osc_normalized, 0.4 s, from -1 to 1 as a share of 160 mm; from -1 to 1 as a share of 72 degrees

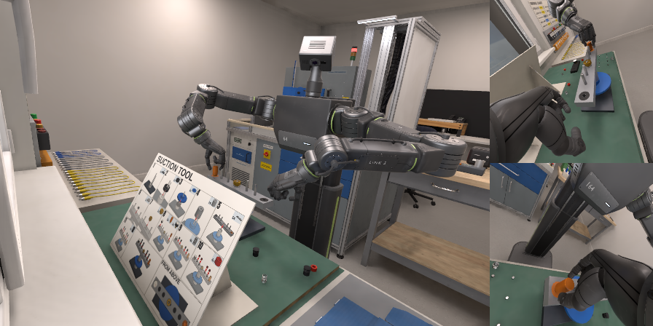R 442 -124 988, 0 0 -100, -84 54 0, 16, tips 13 19 104, 13 60 106, 5 37 62, -8 34 55, -18 33 50. L 441 211 982, -21 -15 -96, -57 82 0, 17, tips 14 -19 90, 14 -60 92, 5 -37 62, -8 -34 55, -18 -33 50. Base. Camera 992 625 1273, -66 -70 -27, -74 66 8

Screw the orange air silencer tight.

[0.006, 0.000, 0.002, 0.000, 0.000, 0.000, 0.79, -0.001, 0.034, 0.000, 0.000, -0.031, -0.003, 0.000, 0.000, 0.000, 0.000, 0.000, 0.000, 0.000, 0.000, 0.000, 0.000, 0.000, 0.000, 0.000, 0.000, 0.000, 0.57, 0.000, 0.000, 0.000, 0.000, 0.000, 0.000, 0.000, 0.000, 0.000, 0.000, 0.000, 0.000, 0.000, 0.000, 0.000, 0.000, 0.000, 0.000]
